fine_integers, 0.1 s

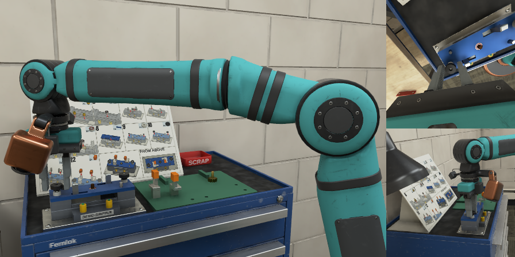R 591 430 76, 0 0 -100, -41 -91 0, 33. Camera -133 594 323, 79 -58 -18, -59 -81 1
59108,43020,7598,30676,-6579,-47,3268

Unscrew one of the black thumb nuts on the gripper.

59059,43040,7543,27740,-14647,-70,3268
